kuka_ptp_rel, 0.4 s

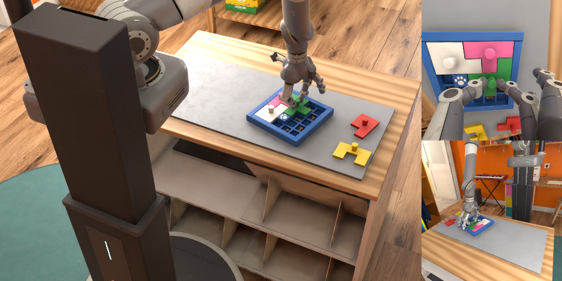R joints 37 71 20 89 -59 30 29, 599 -248 66, 6 -3 -100, 94 -33 7, 14, tips 0 -20 176, 30 94 176, 0 18 178, -30 94 177. Torso joints 919. Camera -698 -673 1170, 63 37 -69, 46 -89 -6

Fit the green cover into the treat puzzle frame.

PTP_REL {A1 -0.03, A2 0.17, A3 -0.03, A4 -0.20, A5 0.03, A6 0.00, A7 -0.08}
GRIP(23.5)
SET_thumb({thumb_x 0.0, thumb_y -10.9, thumb_z 1.6})
SET_middle({middle_x 0.0, middle_y 13.0, middle_z 2.6})
